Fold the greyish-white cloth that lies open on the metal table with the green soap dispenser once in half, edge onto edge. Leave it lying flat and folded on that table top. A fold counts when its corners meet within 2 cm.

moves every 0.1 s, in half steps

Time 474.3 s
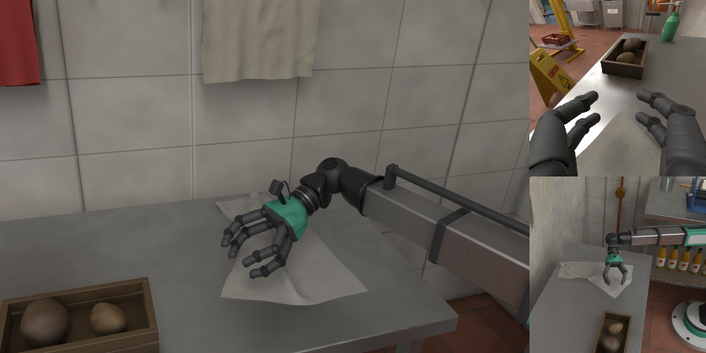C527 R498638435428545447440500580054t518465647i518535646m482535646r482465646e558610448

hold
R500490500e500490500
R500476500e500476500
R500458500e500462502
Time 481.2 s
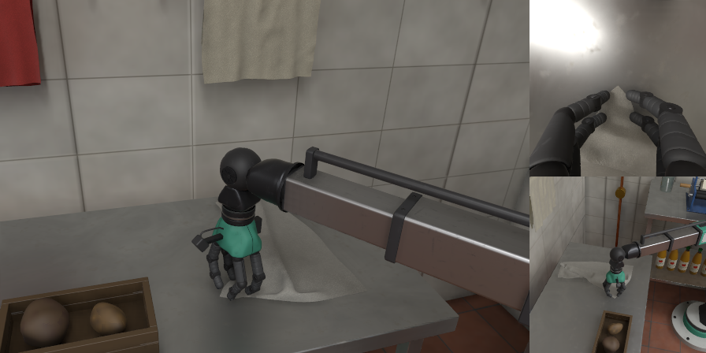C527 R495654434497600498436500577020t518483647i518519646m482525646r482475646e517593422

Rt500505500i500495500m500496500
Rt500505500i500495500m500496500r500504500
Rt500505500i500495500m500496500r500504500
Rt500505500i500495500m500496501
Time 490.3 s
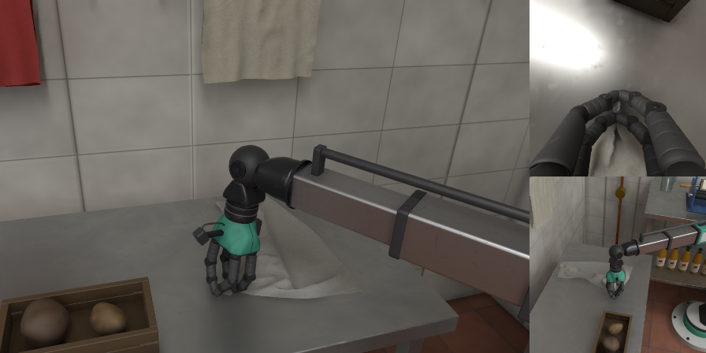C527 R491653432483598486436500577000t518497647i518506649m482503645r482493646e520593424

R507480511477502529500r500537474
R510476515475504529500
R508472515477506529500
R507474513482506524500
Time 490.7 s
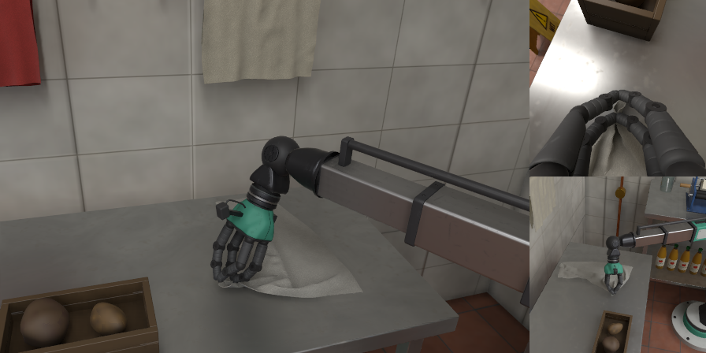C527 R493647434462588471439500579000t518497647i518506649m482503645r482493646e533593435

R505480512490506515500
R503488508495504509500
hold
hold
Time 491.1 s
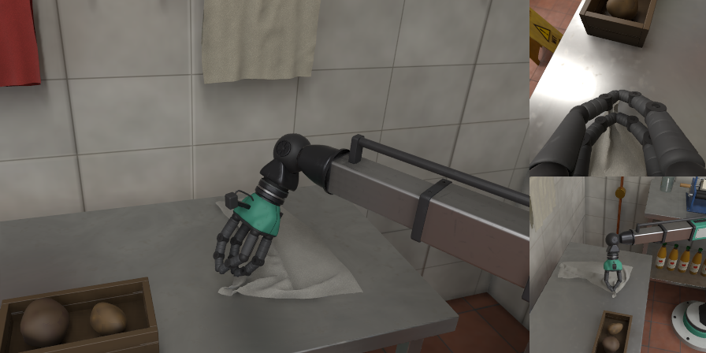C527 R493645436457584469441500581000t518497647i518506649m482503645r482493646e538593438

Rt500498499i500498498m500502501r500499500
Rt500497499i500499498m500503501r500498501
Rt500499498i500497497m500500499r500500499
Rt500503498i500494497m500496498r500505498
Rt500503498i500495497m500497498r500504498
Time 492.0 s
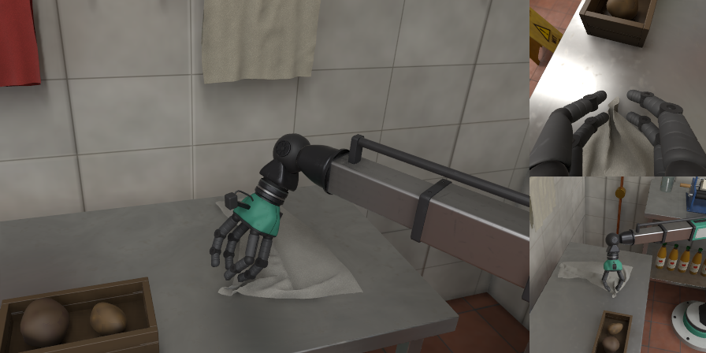C527 R493645435457585469441500581028t518477647i518521647m482521647r482478647e538593438

Rm500511500
hold
Rt500499500i500501500m500501500
hold
Rt500501500i500499500m500499500r500501500
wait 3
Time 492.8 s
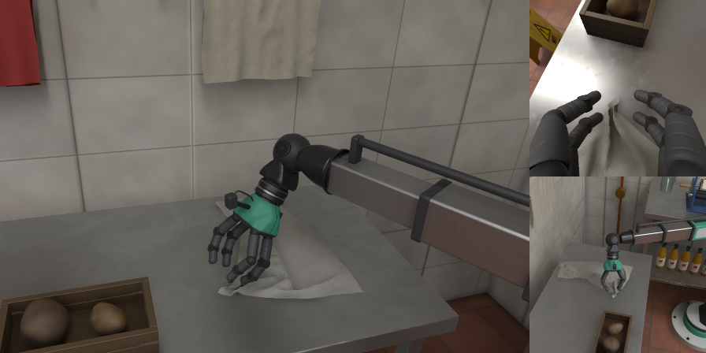C527 R493645435457585469441500581046t518469647i518531647m482531647r482469647e538593438

R493508493503506494500t500502500i500498500m500499500r500502500
R487516487509512487500t500507498i500489498m500489497r500512497
R484520486512516483500t500503500i500497500m500496500r500504500
R484522486512516479500t500506499i500491498m500490498r500510498
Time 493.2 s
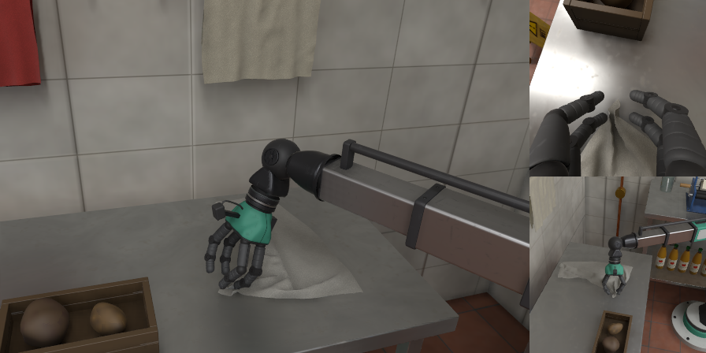C527 R491649433464591478449500586036t518474646i518525646m482525646r482476646e533593432

R486522485514516476500t500514496i500481494m500481494r500519494
R487520489513514474500t500500501i500501501m500502501r500497501
R489516491513512474500r500491502
R491514493511510475500
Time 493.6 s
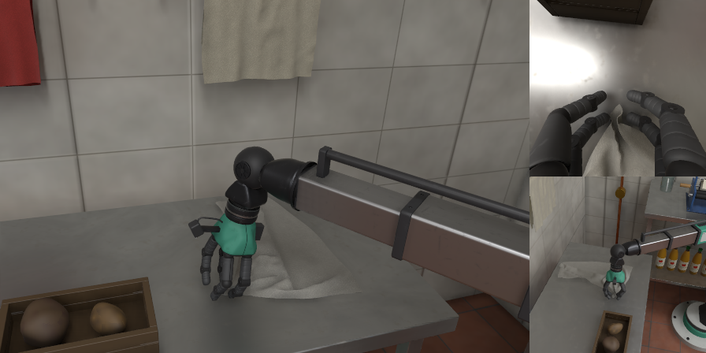C527 R488653431480598491458500591031t518476647i518523646m482523646r482477646e523593423

R495508494510508477500
R496506498506506483500t500499500i500502500
R498502498503502492500
R500502500m500502500
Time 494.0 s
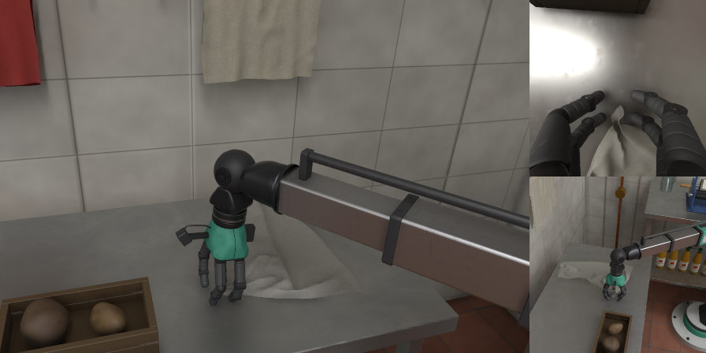C527 R488654431490599496461500592036t518474647i518526647m482525646r482474646e515593420

hold
hold
R502496502494500515500r500499501
R504488504489500529500
R506482503488506534500m500502501
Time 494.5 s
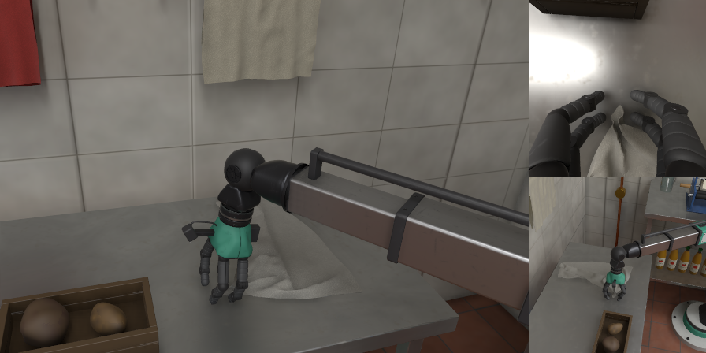C527 R488653431480598492461500592036t518474647i518526647m482526646r482474647e521593422

R506480503487512532500t500504500i500496500m500497500r500504500
R507486505492522521500m500495500r500505500
R505494506497532510500
R505498506498536504500t500505498i500493498m500493498r500508498
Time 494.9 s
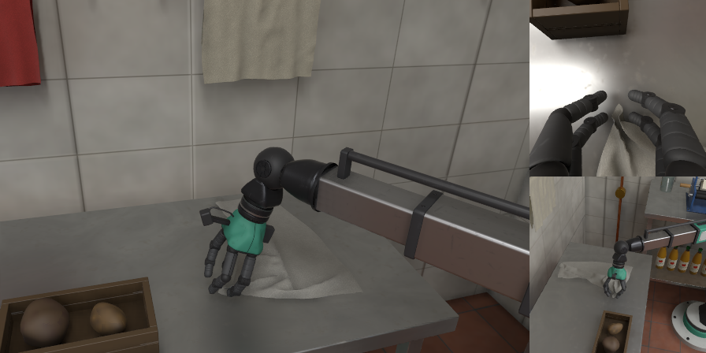C527 R489650432463593491476500597029t518478647i518522647m482523646r482477647e531593422

R505500506500536500500t500501500i500499500m500499500r500501500
R505500506500536500500
R505500506500536500500
R505500506500534498500
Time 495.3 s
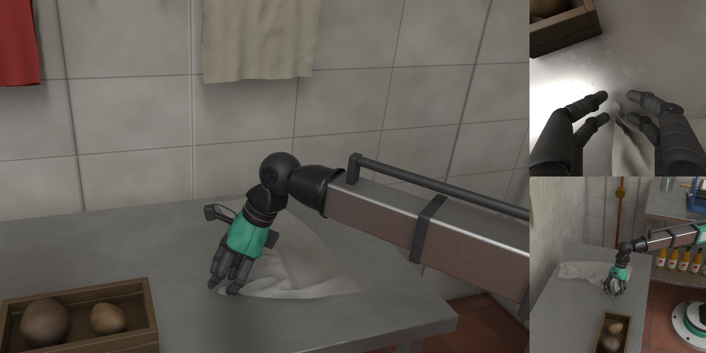C527 R490650434462592501504501600026t518479647i518521646m482521646r482479647e533593418

R500504504499532494500
R498508504499528490500
R496512502496524484500
R496514502493514477500
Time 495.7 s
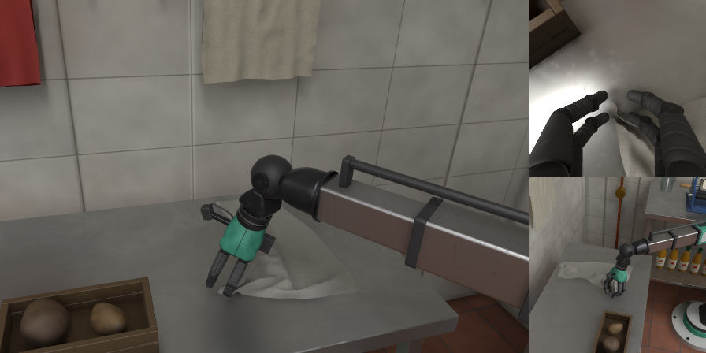C527 R490652435470595507526501597026t518479647i518521646m482522646r482479647e529593416

R494514503493504473500
R494510503493500473500
R496506500493500477500
R498504500495500487500
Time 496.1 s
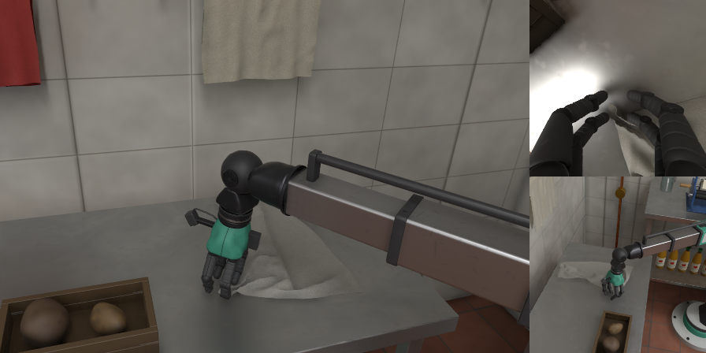C527 R490654435488599504528500596026t518479647i518521646m482522646r482479647e517593419

hold
Rr500499500
hold
Rt500504500i500496500m500497501r500504500
Rt500505500i500495500m500496500
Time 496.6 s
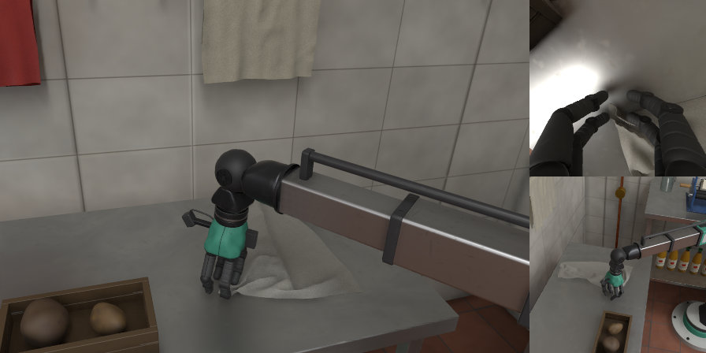C527 R490654435492600502528500596023t518481647i518520647m482520646r482480647e515593420

Rt500505500m500496500r500505500
Rt500505500i500495500m500496500r500505500
Rt500505500i500495500m500496500r500505500
Rt500505500i500495500m500496500r500505500
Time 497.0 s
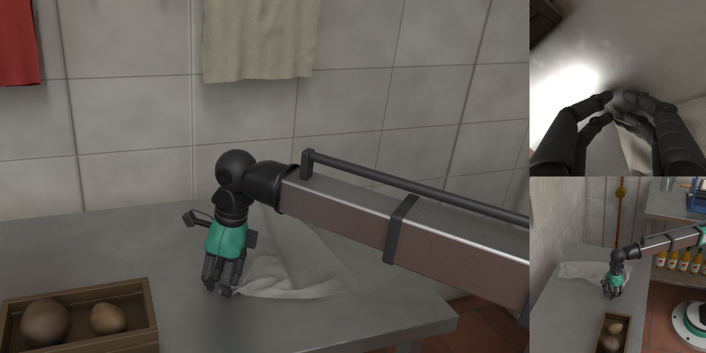C527 R490654435492600502528500596010t518487647i518514647m482516646r482486647e515593420

Rt500505500i500495500m500496500r500505500
Rt500505500i500495500m500496501r500505500
Rt500505500i500495500m500496501r500505500
Rt500505500i500495500m500496500r500505500
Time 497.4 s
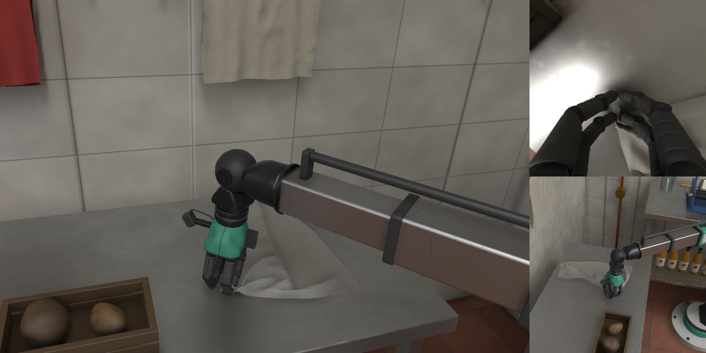C527 R490654435492600502528500596000t518493647i518508647m482511647r482491647e515593420

Rt500505500i500495500m500495500r500505500
Rt500506500i500494500m500495500r500505500
Ri500493499m500495500r500506500
Ri500492499m500499500r500506500
Ri500492498r500507499
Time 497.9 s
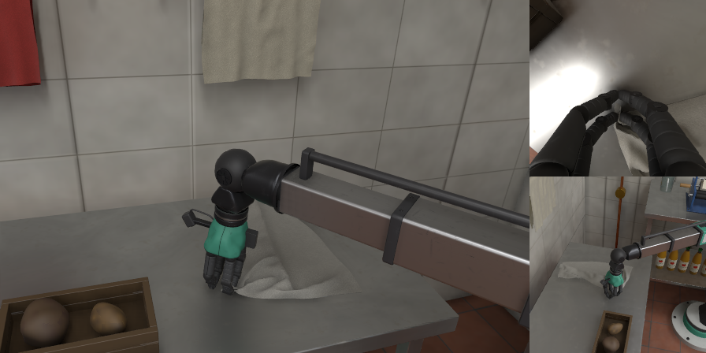C527 R490654435492600502528501596000t518495649i518508649m482510647r482493648e515593420

Rt500512495i500484493m500487495r500513494
Rt500521488i500471482m500473486r500525485
Rt500530481i500460471m500461476r500536474
Rt500531479i500458468m500460473r500539471
Rm500460473
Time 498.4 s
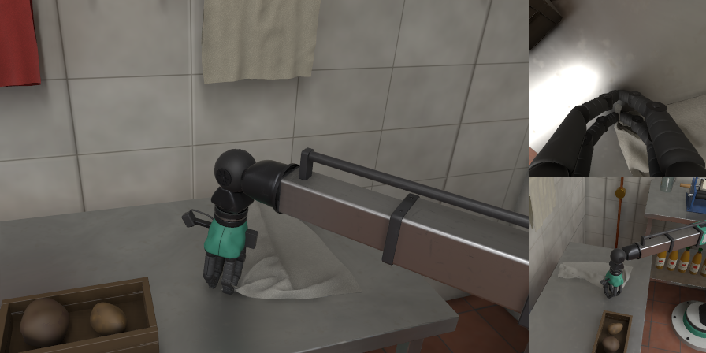C527 R490654435492600502528500596000t518497648i518506649m482510647r482495647e515593420

hold
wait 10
R502500500503496512500
R504496500506494521500
R506492501507490525500r500538472
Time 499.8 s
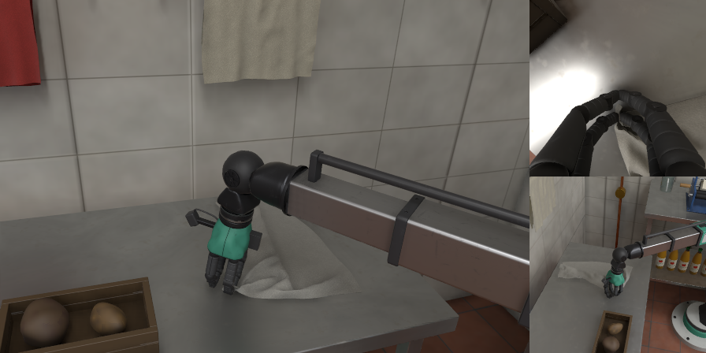C527 R490654435485599504526500597000t518497648i518506649m482510647r482495647e520593418

R506486503507486529500
R508482501507482529500
R508480501505480528500
R507482505503478526500
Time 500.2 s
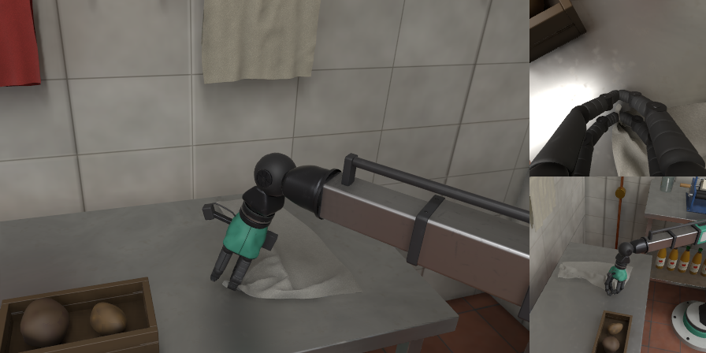C527 R491650435464593504513500599000t518497648i518506649m482510647r482495647e533593418

R509482505503476524500
R509482507502474520500
R507484507500472516500
R505486508499476512500
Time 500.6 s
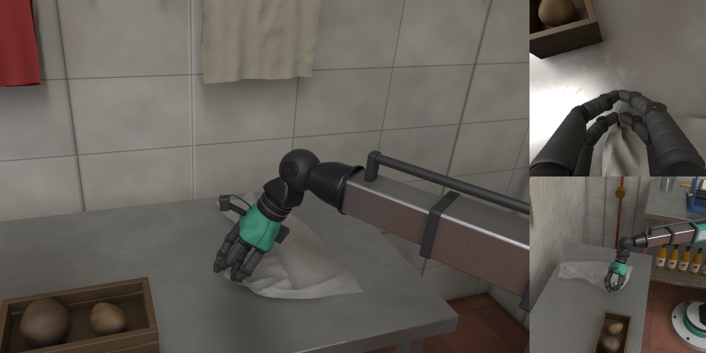C527 R492647436451587498496500600000t518497648i518506649m482510647r482495647e542593423

R504492504499484508500
R502496502498492504500
hold
hold
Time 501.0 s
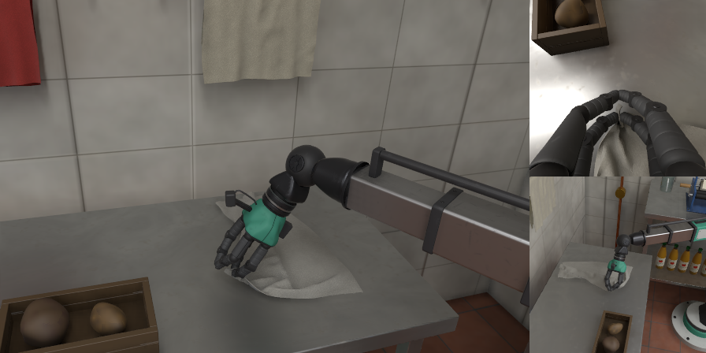C527 R492645437447585492486500599000t518497648i518506649m482510647r482495647e544593425

hold
hold
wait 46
R515490512499494510500
R533478527498490518500
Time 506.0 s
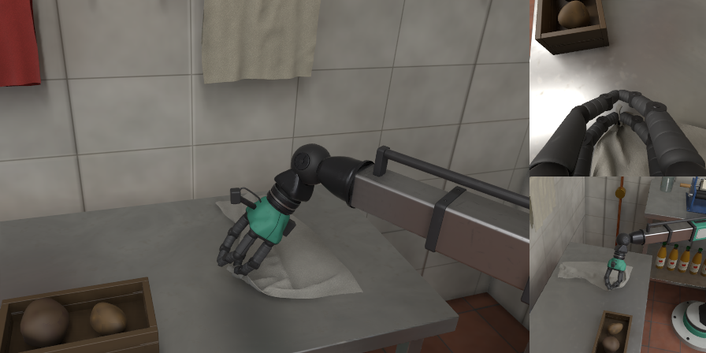C527 R495643439444582490483500599000t518497648i518506649m482510647r482495647e546593427

R550472535496488523500
R558470534496488523500
R566472533496488521500
R568476531496488517500
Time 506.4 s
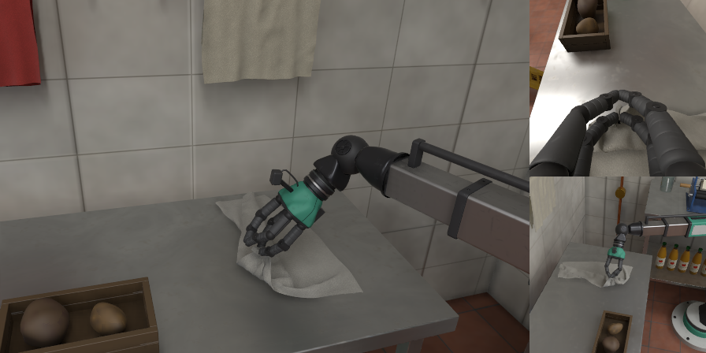C527 R508637446432572482474500597000t518497648i518506649m482510647r482495647e563593437

R571486527
R573496522498498502500
R574502518500500498500
R572506516502500496500
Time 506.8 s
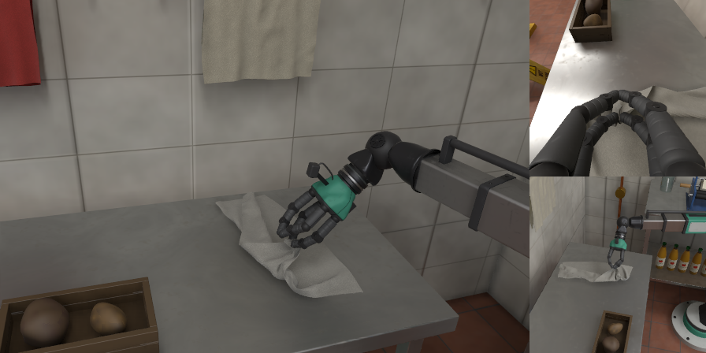C527 R524636451431570480472500596000t518497648i518506649m482510647r482495647e578593442

R559508510502500496500
R541508506502500496500
R520506502
R506502499
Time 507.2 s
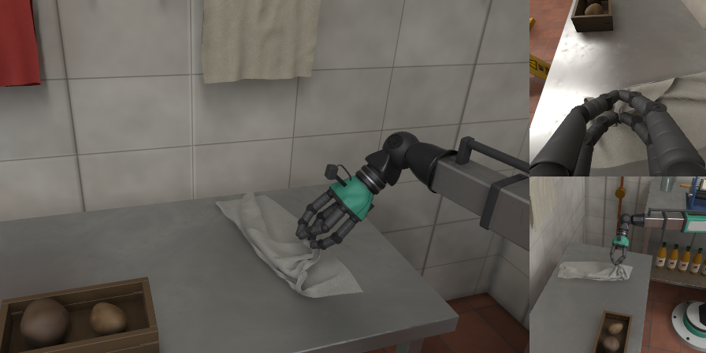C527 R532637452433571481472500596000t518497648i518506649m482510647r482495647e586593443

hold
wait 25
R500500500
R500508500e498508500
R500524500e498524500
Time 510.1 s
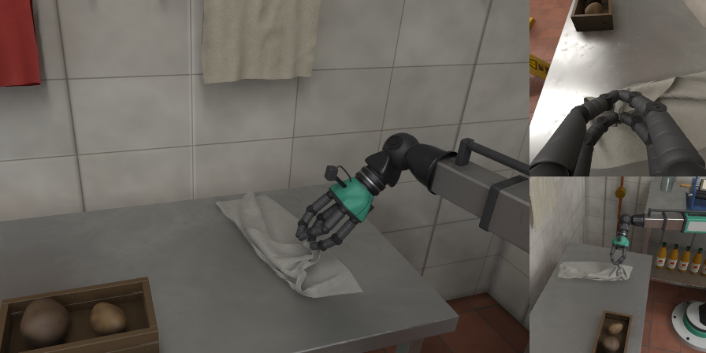C527 R532639452433572481472500596000t518497648i518506649m482510647r482495647e586594443

R500540500e498538500
R500546500e498544502
R500540500e500538502
R500524500e500524502
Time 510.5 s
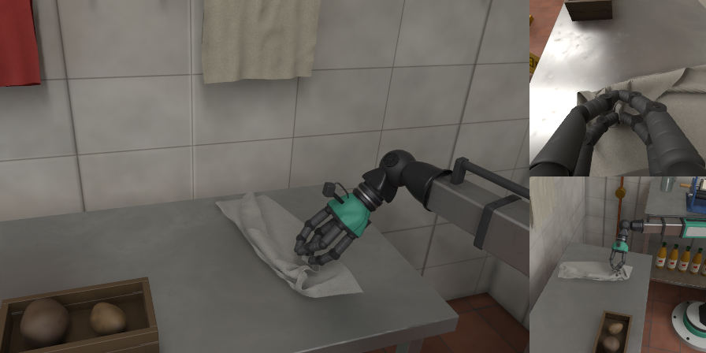C527 R532647452433572481472500596000t518497648i518506649m482510647r482495647e586603443

hold
hold
hold
hold
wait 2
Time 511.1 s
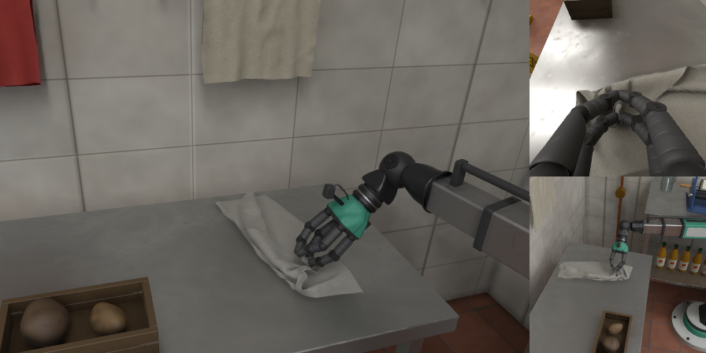C527 R532648452433572481472500596000t518497648i518506649m482510647r482495647e586604443

R510500503500506500500
R523500504500512500500
R532500503500516500500
R534500502500520498500
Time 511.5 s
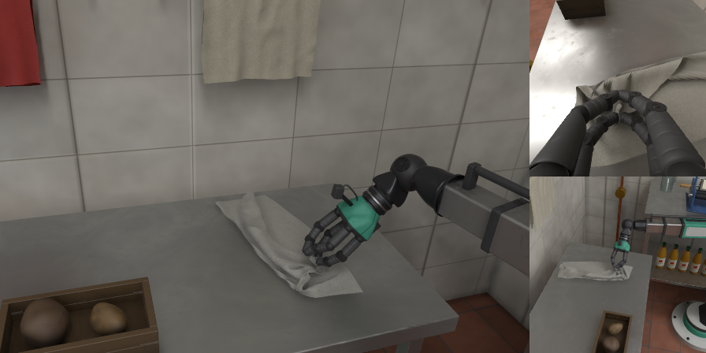C527 R537648453432572487482500598000t518497648i518506649m482510647r482495647e591604440

R536500498500520498500
R535500492500520500500
R535502486500520500500
R532502482500518500500
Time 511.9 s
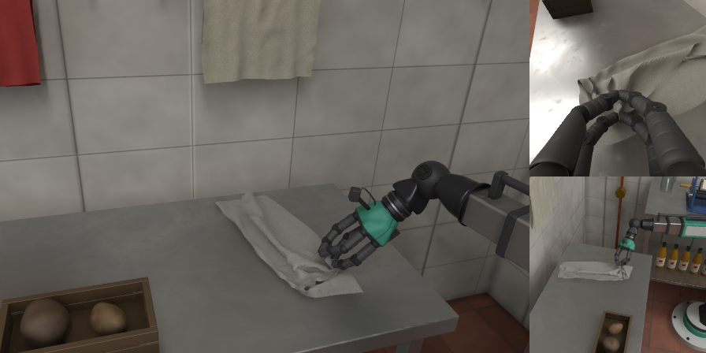C527 R544648451431572497497500600000t518497648i518506649m482510647r482495647e599603432

R526500477500516502500
R519500470500512502500
R514498464500508500500
R510496467500506502500
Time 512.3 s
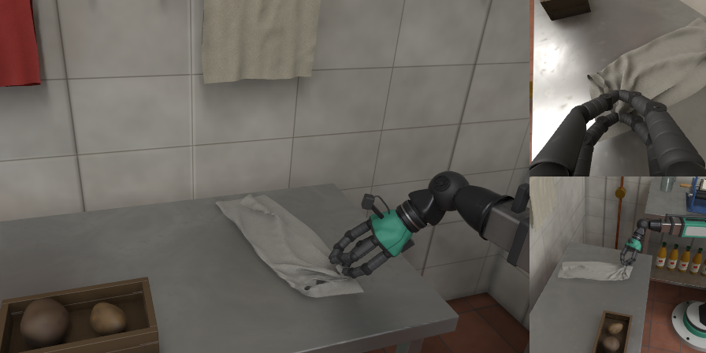C527 R549647445430572503505500600000t518497648i518506649m482510647r482495647e604603422

R507498471
R504500479500502502500
R501500490
hold
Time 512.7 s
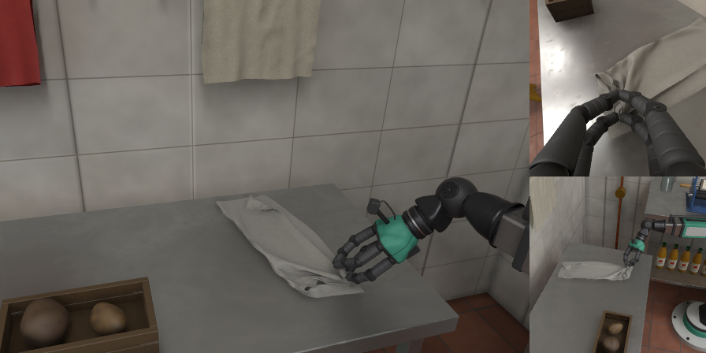C527 R549647441429571505507500600000t518497648i518506649m482510647r482495647e606604417

R500500500
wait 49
R511500505
R519500510
R521500510
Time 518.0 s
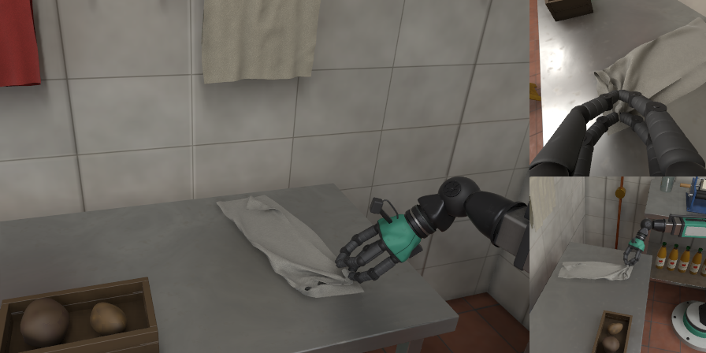C527 R551647442429571504507500600000t518497648i518506649m482510647r482495647e607604418

R517500508
hold
R502500500
hold
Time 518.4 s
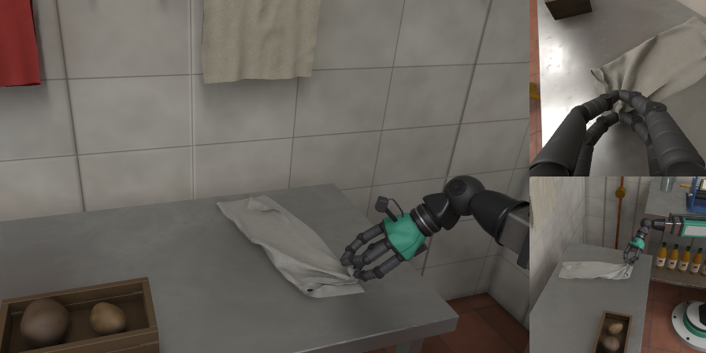C527 R554647443429571504507500600000t518497648i518506649m482510647r482495647e609604419

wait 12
Rt500526482i500461472m500463476r500535475
Rt500510492i500480486m500480489r500517488
Rt500487498i500506496m500504498r500492498
Rt500480500i500519499m500515500r500481500
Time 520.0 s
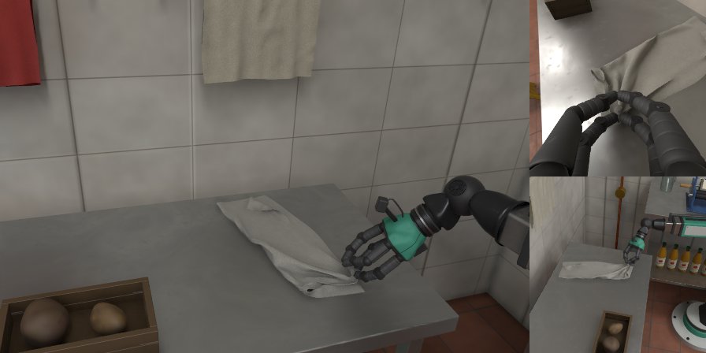C527 R554647443429571504507500600000t518491645i518507645m482510645r482492645e609604419

Rt500481501m500519501r500479501
Rm500514502r500485502
Ri500506500m500505500r500494500
Rr500499500
hold
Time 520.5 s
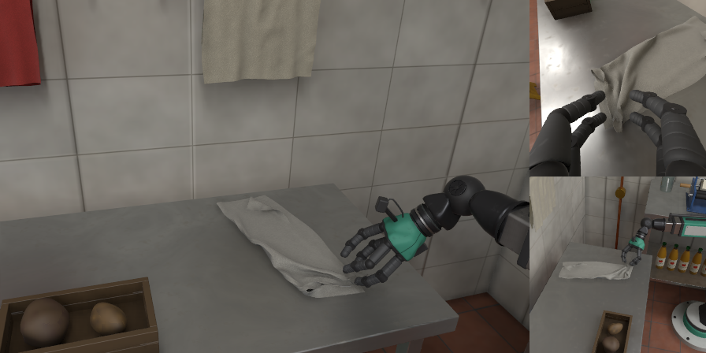C527 R554647443429571504507500600034t518475647i518525647m482525646r482474647e609604419

hold
R500496500
R500484500e500484500
R500470500e500468500
R500456500e504460500
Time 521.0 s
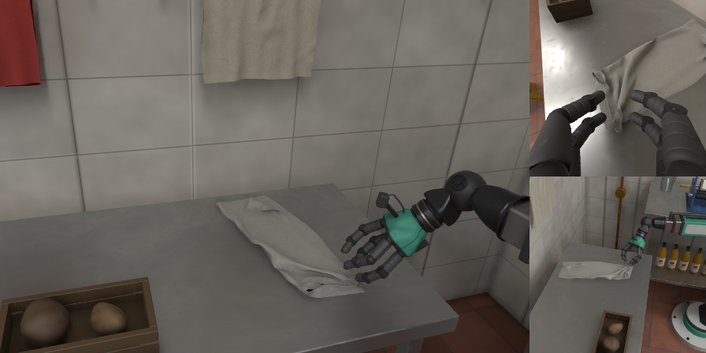C527 R554644443429571504507500600034t518475647i518525647m482525646r482474647e609600419

R500446500e506456499
R500444500e506456499
R500446500e504458500
R500452500e502458500
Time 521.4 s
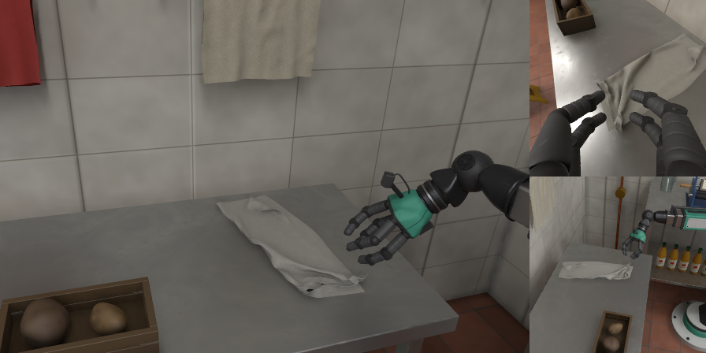C527 R554633443428569504507500600034t518475647i518525647m482525646r482474647e610590418

R500462500e496458500
R500478500e496472500
hold
hold
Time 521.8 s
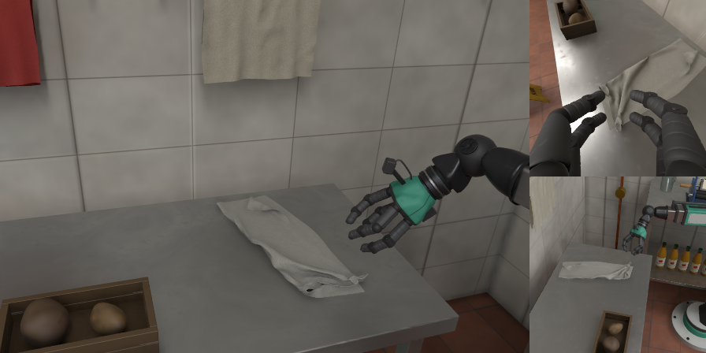C527 R554627443429571504507500600034t518475647i518525647m482525646r482474647e609584419

hold
hold
R492514503499506490500t500494500i500506500m500506500r500495500
R484528504498512480500t500486500i500514500m500514500r500487500
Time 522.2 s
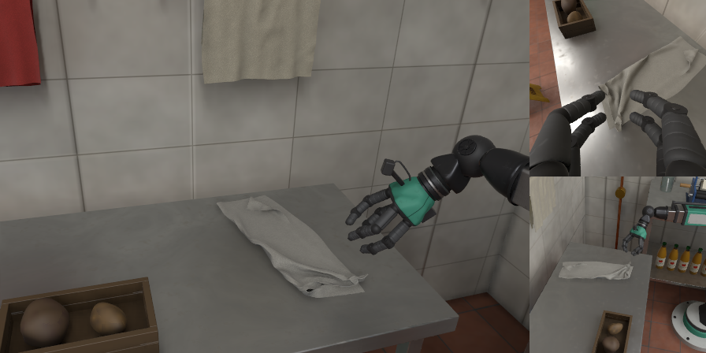C527 R553629443432573505508501600036t518474647i518526647m482526646r482474647e607584418

R478534504497516474500t500483500i500517500m500517500r500483500
R479536506497518470500r500487500
R477536507495520468500
R477534507493520469500
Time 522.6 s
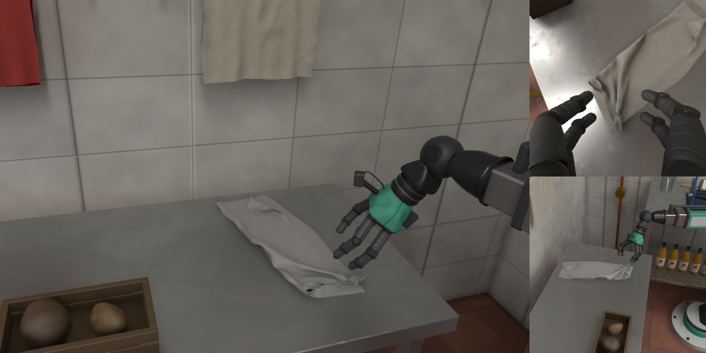C527 R549637445450586511522500598069t518458647i518542647m482542646r482458647e594584417

R477530507491520469500
R477526509489520469500
R479522508489520469500
R479518508489520471500
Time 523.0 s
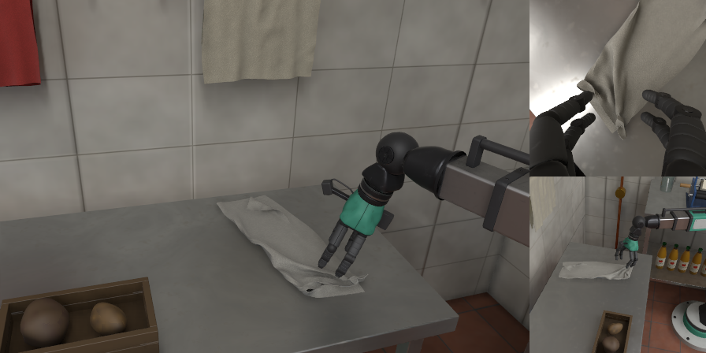C527 R545643446474596510537500593070t518457647i518543647m482543646r482457647e577584421

R483512506489516477500
R488508505492510483500
hold
R498500500498502498500
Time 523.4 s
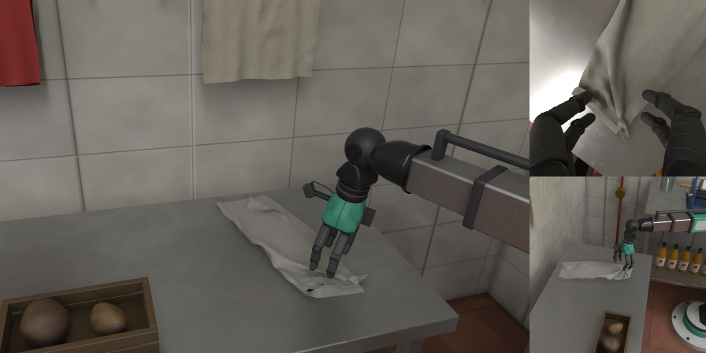C527 R542645447488599506545500589070t518457647i518543647m482543646r482457647e567584425

hold
R498500500500500500500
Rt500504500i500496500m500496500r500504500
R494498501502510504500t500512500i500488500m500488500r500512500
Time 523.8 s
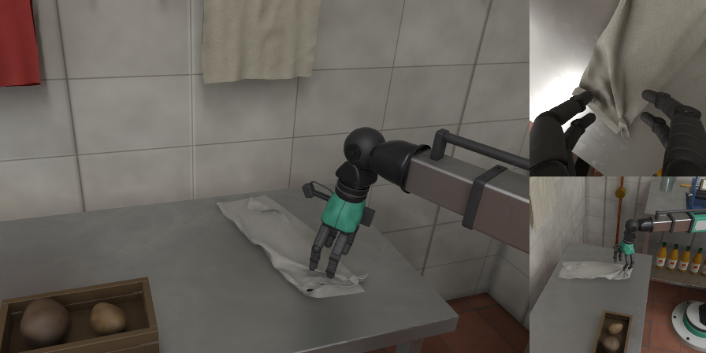C527 R542645447487599506546500589066t518459647i518541647m482541646r482459647e567584425

R488498499505520508500i500488500m500488500
R482496498505526510500t500512500i500488500m500488500r500512500
R478496498507530509500t500513500i500488500m500488500r500512500
R478494498509532511500t500513500i500488500m500488500r500513500
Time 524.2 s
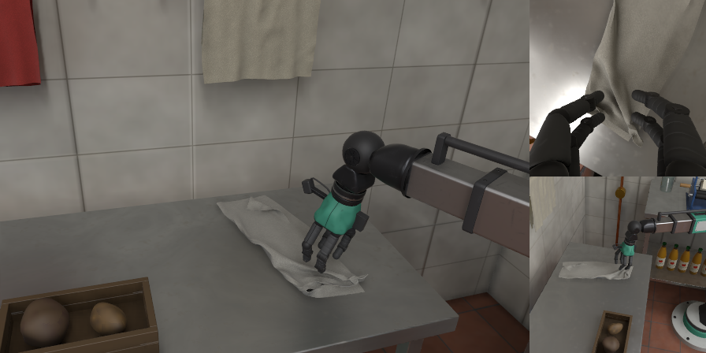C527 R538644447483597514564500577034t518476647i518526647m482526646r482474647e566584421

R480494498509532511500t500512500i500488500m500488500r500513500
R480492498509534509500t500506500i500493500m500490500r500506500
R477492496509534509500t500504500i500495500m500495500r500506500
R477492496511532509500t500503499i500498499r500503499
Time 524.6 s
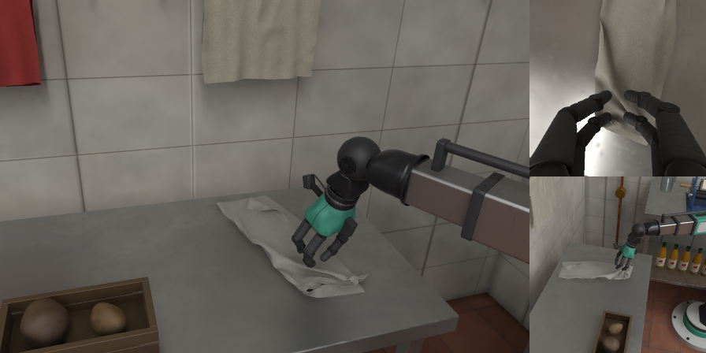C527 R533642447481595526581500558016t518485647i518517647m482516646r482484647e563584415

R477492496513532507500t500507497i500492497m500494497r500509497
R479490496513532507500t500501500i500498500m500498500r500502500
R479488494511532505500t500498501i500499501
R481490496508526503500
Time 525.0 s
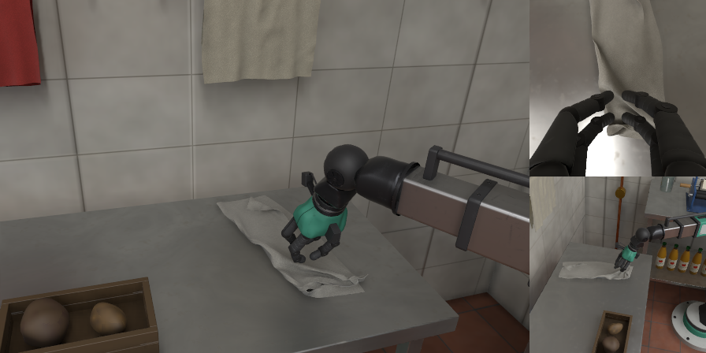C527 R528640446485591538593500537011t518487647i518514646m482513646r482487647e558584408

R486494498506518503500
R494498499504510502500r500499500
hold
R500500500
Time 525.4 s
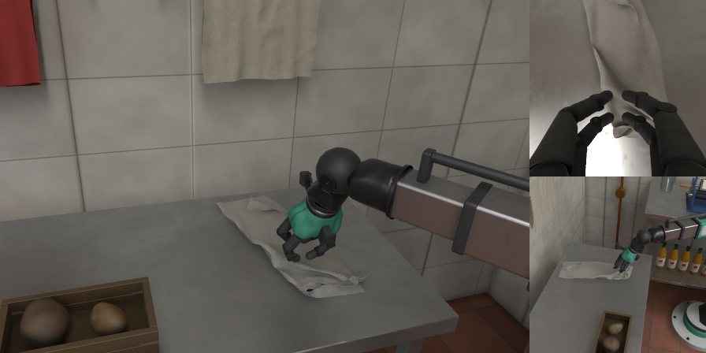C527 R527639446487590542595500531012t518486647i518514647m482514646r482486647e555584405

hold
hold
R500510500e502510500
R500526500e502526500
R500542500e502538502
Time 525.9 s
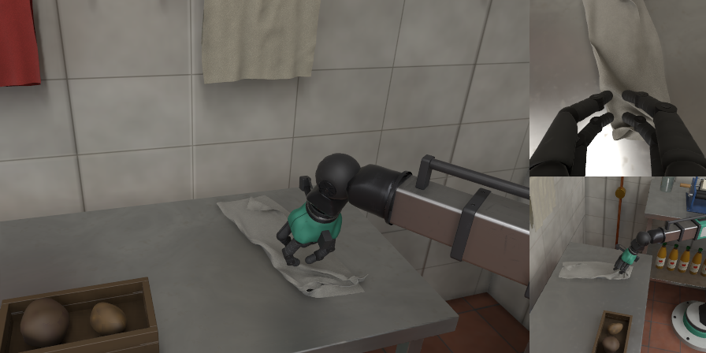C527 R527643446486590542595500531012t518486647i518514647m482514646r482486647e555587405

R500548500e500544502
R500544500e502544500
R500532500e502534500
R500516500e502516500
